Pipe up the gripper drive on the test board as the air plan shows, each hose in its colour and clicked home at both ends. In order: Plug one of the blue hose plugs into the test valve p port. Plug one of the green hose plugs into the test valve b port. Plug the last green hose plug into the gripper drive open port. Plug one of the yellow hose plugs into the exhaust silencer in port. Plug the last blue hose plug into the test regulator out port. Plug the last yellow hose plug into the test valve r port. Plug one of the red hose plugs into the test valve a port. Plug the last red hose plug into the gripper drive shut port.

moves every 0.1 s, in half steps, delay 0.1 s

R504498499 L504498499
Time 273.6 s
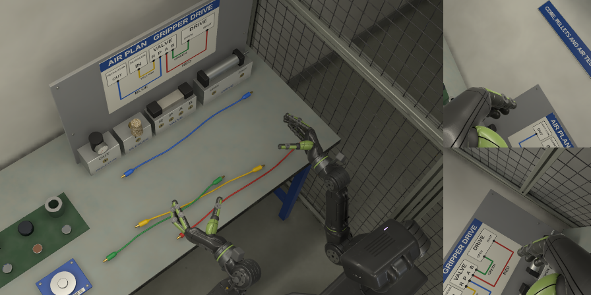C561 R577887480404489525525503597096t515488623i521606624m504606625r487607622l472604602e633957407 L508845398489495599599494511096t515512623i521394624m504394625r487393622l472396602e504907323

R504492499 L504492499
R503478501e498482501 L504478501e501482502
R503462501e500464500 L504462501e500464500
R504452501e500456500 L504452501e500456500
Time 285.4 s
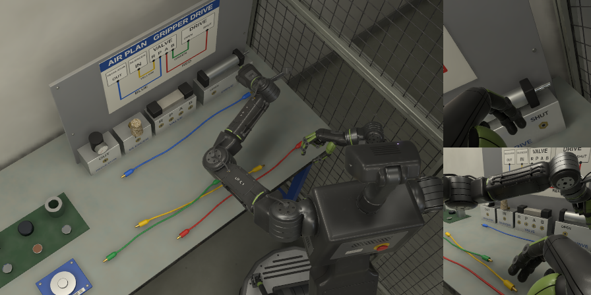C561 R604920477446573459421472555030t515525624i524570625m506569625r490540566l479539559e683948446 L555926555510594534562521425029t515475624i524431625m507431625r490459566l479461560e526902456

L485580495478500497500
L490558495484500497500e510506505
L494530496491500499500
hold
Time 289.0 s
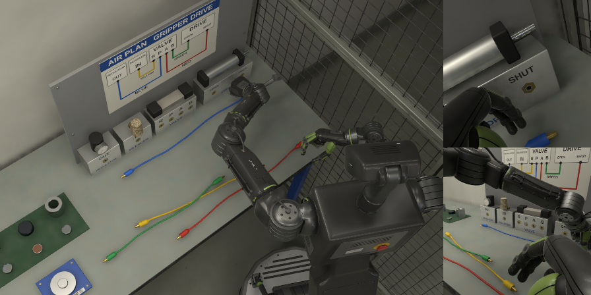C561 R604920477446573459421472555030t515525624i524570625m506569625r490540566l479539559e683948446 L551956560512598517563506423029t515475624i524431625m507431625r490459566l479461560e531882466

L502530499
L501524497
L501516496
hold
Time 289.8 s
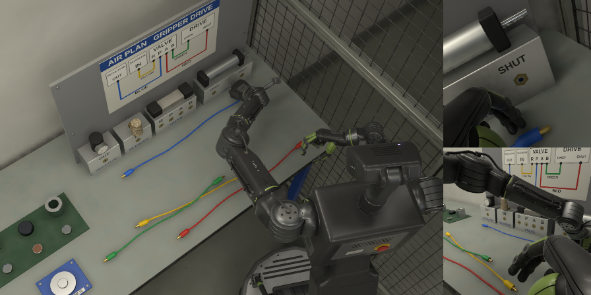C561 R604920477445573459421472555030t515525624i524570625m506569625r490540566l479539559e683948446 L552961560512598518563506423029t515475624i524431625m507431625r490459566l479461560e534886467

L500500500t501493498i500503499m499503499r500500499l500500499
L500500500t502485496i499506498m499506498r500500497l501500497
Lt502481495i499508498m499509497
L503498497t501489498i499506499m500506499r500500497
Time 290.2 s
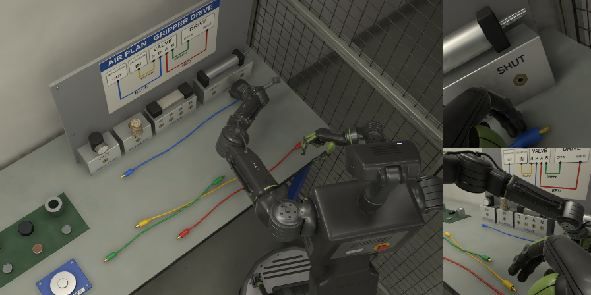C561 R604920477446573459421472555030t515525624i524570625m506569625r490540566l479539559e683948446 L552961561512598517563506423014t516465622i523437624m506437624r490459564l479461558e535886467

Lt500493498r500500497l501500498
L501498497t501492498i499506498m500504499l501500498
Lt500494498i500506499m500503499r500500497l500500498
Lt500495499r500500497l500500498
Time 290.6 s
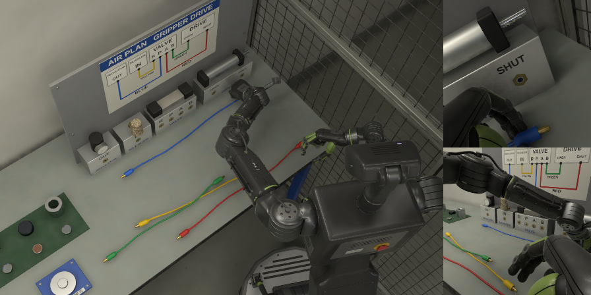C561 R604920477446573459421472555030t515525624i524570625m506569625r490540566l479539559e683948445 L552961561512598518563506423011t516464623i523438624m506439624r490460561l480461555e535886467

Lt500494498l500500498
L501496497t501492498m500504499r500499497l500499498
L501494497t501490497i499506498l500499498
L501486497t501489497m500505499
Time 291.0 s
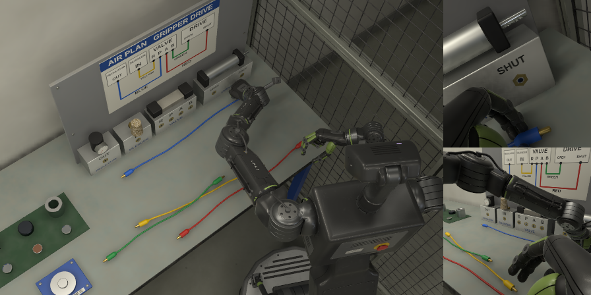C561 R604920477446573459421472555030t515525624i524570625m506569625r490540566l479539559e683948445 L552961561512598518563506423010t516464623i524438625m506439624r491459558l479460553e534886467

L501474497t501488496i498508498m500506498r499499499l500499499
L501458497504498499500e489474498
L501444496506494500500t501492498i499506499m500504499r499499499l500499499e487466498
L505424490508484497500r500499499e487460498
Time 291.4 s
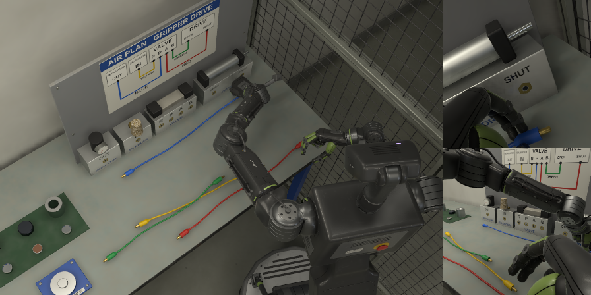C561 R604920477446573459421472555030t515525624i524570625m506569625r490540566l479539559e683948446 L552955561512597520565508424010t515464623i523439625m506440624r490458557l478459551e533883467

L511414483509474495500
L523428469511468494500t502489497i499507498m499505498
L536452451510466492500t502487496m499506498r500499500
L538476438509466490500t502486495i499508497m499507497
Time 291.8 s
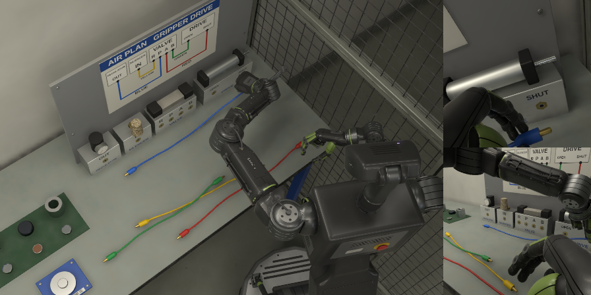C561 R604920477446573459421472555030t515525624i524570625m506569625r490540566l479539559e683948445 L555939556511595529579510439010t516464624i524439625m506440625r490458556l478459551e529875465

R498498501 L529492431511466488500t502485494i499509497e490496495
R488500515e505494526 L502504425509466488500t501485495m500508497
R476502534501500497500e514480546 L472506425507464489500
R462504560502502493500e512466570 L453504432507464489500
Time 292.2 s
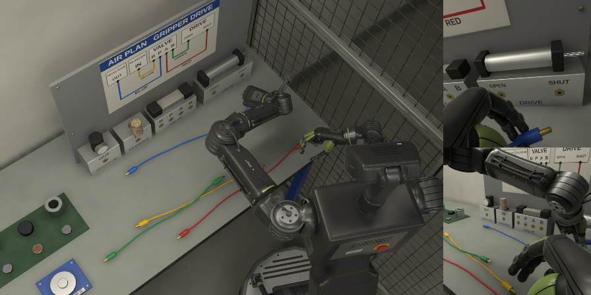C561 R602921479446573459421473555030t515525624i524570625m506569625r490540566l479539559e684948448 L558937541509591539592507462009t515464624i524440625m506440625r490457556l478459551e526874463

R451506578503504490500e501456587 L446508436505466490500
R448506588504506488500e487452585 L440508438504466488500
R446506589504506488500e479448579 L437506441502464489500
R446504587505506490500e473444575 L434504445500464489500t501487496i498508498m500507497
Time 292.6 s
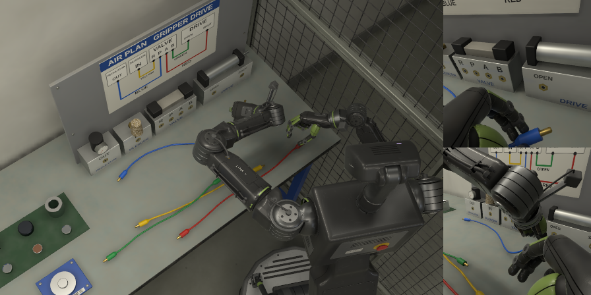C561 R591922497451578462421478557030t515525624i524570625m506569625r490540566l479539559e684939465 L546939528505589546599500488009t515464624i524440625m506441625r490457556l478459551e516875456

R446504589505506490500e477434574 L435504446500464489500t501485495
R502500499500500500500 L515496507501506502500t501484494i498509497m500508496
hold
hold
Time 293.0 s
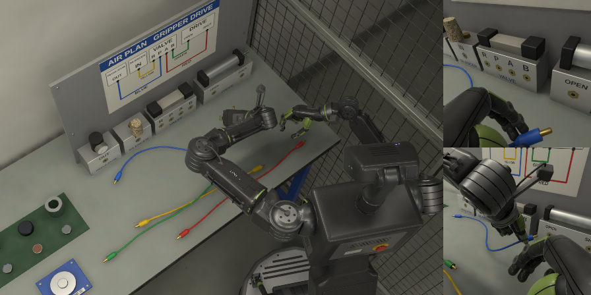C561 R587923502453580462420480557030t515525624i524570625m506570625r490540566l479539559e681934471 L542939524505588547600497495009t515464624i524440626m507441625r490457556l478459551e511876450

R504498499 L502498499
hold
Lt501486495i499508497m499507497
Lt501489497i499506498m499506498
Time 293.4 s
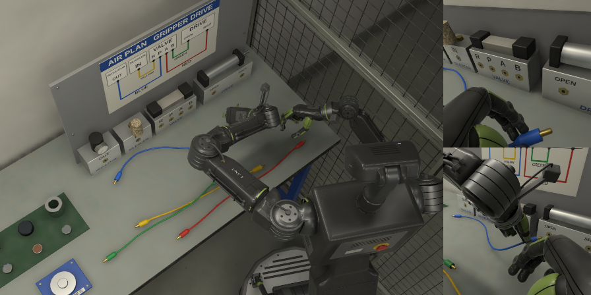C561 R588923502452579462420479557030t515525624i524570625m506570625r490540566l479539559e681934471 L542939525504588546600498495009t515464624i524440625m507441625r490457556l478459551e513876452

L501498497495494498500
L501498496492486494500
L499498496488480491500
L497498497485476488500
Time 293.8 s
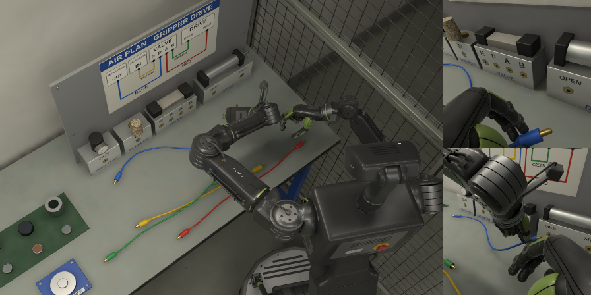C561 R588923502452579462420479557030t515525624i524570625m506570625r490540566l479539559e681934471 L542939524504590543600495502009t515465624i524440625m506441625r490457556l478459551e514876453

L497498497483472487500t501489497m500505498e516494516
L496498495484472484500t501490497
L496498495486472484500
L498500494487474486500t501491497i499505499
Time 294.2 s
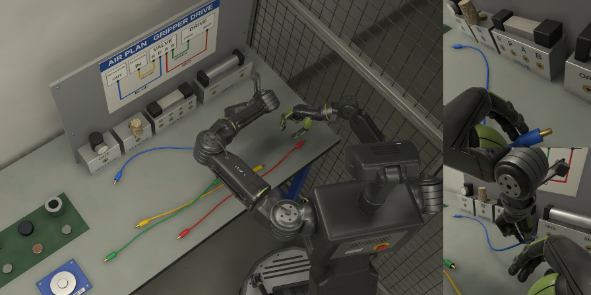C561 R588923502452579462420479557030t515525624i524570625m506570625r490540566l479539559e681934471 L540939524506594533596486524009t515465624i524440625m507441625r490457556l478459551e517876456

L499500496489478487500
L496498495492484490500m499504498
L499498496496492495500
Lt501492498l500500501
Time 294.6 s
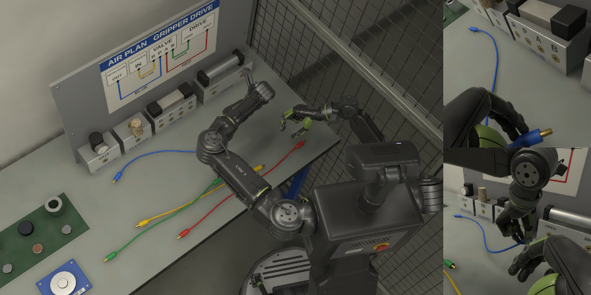C561 R588923502452579462420479557030t515525624i524570625m506570625r490540566l479539559e681934471 L540940523510596527590480539010t515465624i524440626m506441625r490457556l478459551e518877457

Lr500500501
hold
hold
B499507500
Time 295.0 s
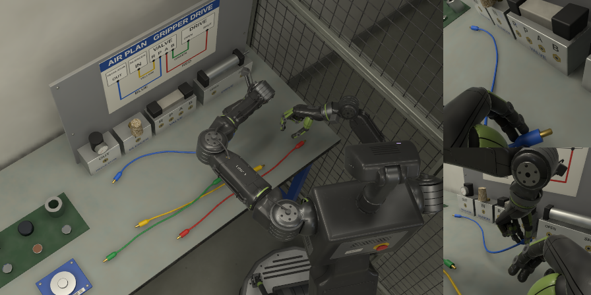C561 R588923502452579462420479557030t515525624i524570625m506570625r490540566l479539559e681934471 L540940523510596527590480539010t515465625i524441626m506441625r490457557l478459552e518877457

B498518501
B496531502
Lt501492498i499504499 B495542504
Lm500503499r500501500l501500501 B494550504
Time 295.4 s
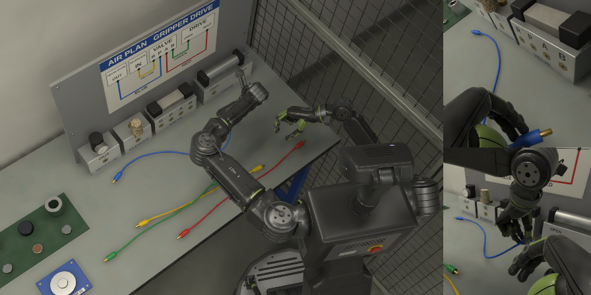C561 R580923499452579462420479557030t515525624i524570625m506570625r490540566l479539559e674934469 L531940520509596527590480540010t515465625i524441626m506441625r490457557l478459552e511877455

Lr500501501 B493553504
Lt500493498 B493554504
B494551504
Lt500494498 B495545504
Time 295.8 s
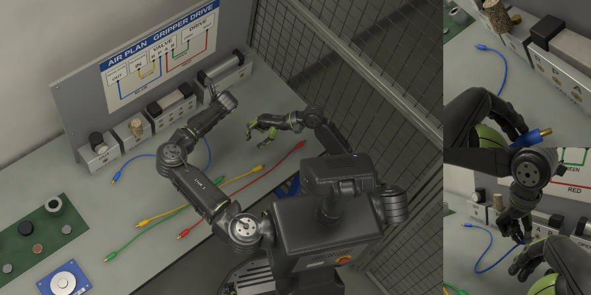C561 R554923490453580461419480556030t515525624i524570625m506570625r490540566l479539559e652934462 L506940510509596527589480541010t515465625i523440626m506441625r490458558l479459552e489877446

Lr500500501l500501501 B496536503
L506496500 B497525502
B498512501
Lt501493498
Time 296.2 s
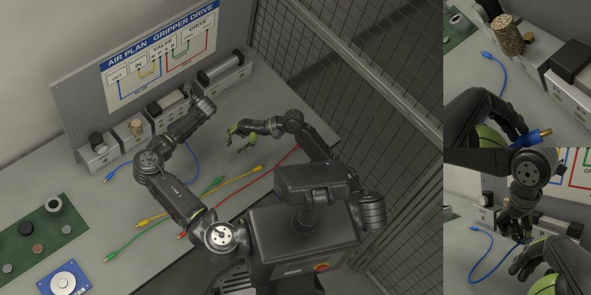C561 R540923485454580461419480555030t515525624i524570625m506570625r490540566l479539559e636934457 L491940504509596527589479542010t515466624i523440626m506441625r490458559l478460553e473877439

Lt501492498
Lr500500499
Ll500499499
hold
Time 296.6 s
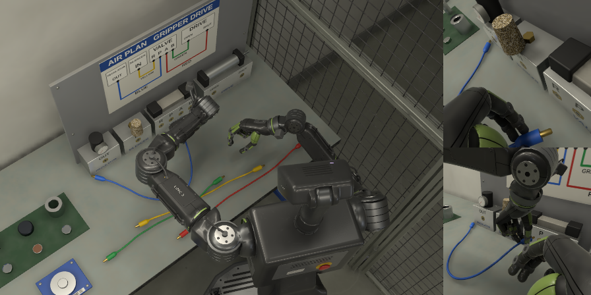C561 R542923486453579461419479555030t515525624i524570625m506570625r490540566l479539559e635934457 L493940505509596527589480542010t515465624i523440626m506441625r490458559l478460553e473877439

Lt501493498
hold
hold
R512500521 L500510513503494501500t500493498
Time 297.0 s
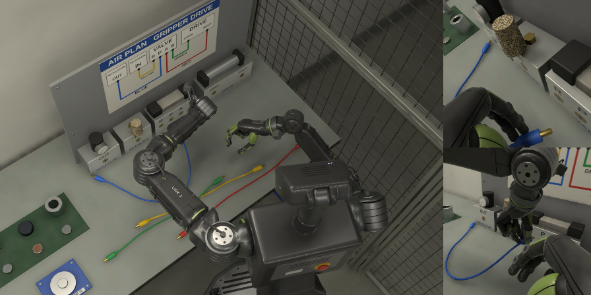C561 R541923485453579461419479555030t515525624i524570625m506570625r490540566l479539559e635934457 L492940504509596527589480542010t515466624i523440626m506441625r490458558l478459553e472877439

R518502545501502497500 L497526529507486502500l501501501
R526506569502504495500 L499532545509478501500r500500501
R531506582502504493500 L504528547509474501500
R527504571502504493500 L514522516505478502500t501492498m500504498
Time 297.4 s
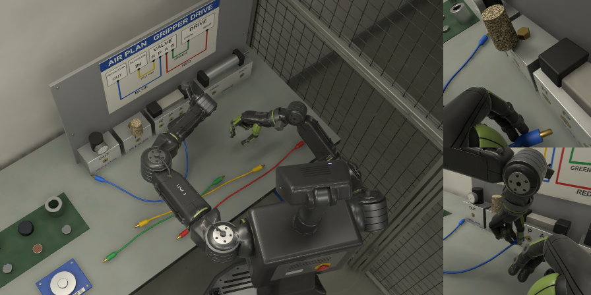C561 R545924497455581463419481556030t515525624i524570625m506570625r490540566l479539559e636931460 L491945512505594532583478551010t515465624i523440626m506441625r490458558l479460553e477880442

R520502552502504495500 L522514479503484503500i500505498r499500499l500499499
R518502540503504497500 L527510461503488501500i500504498
R516500539503504497500 L526510459502488499500t501494498i500503499m500503499e499550490
R520504559502504495500 L512512479500488500500t501493498e508560493
